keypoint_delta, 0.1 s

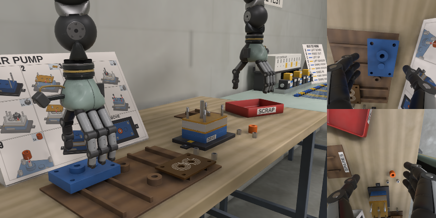R 307 144 1024, 0 100 0, 74 0 -67, 103, tips 0 -61 145, 23 59 147, 0 59 147, -23 59 147. L -164 208 573, 0 100 0, -74 0 67, 102, tips 0 61 145, 23 -59 147, 0 -59 146, -23 -59 146. Base. Camera 287, 0 21 98, 100 1 0

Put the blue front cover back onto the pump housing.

R500500500496500503503500497t500500500i500500500m500500500r500500500 L499515499497501504503501498t500500500i500500500m500500500r500500500 B500500500
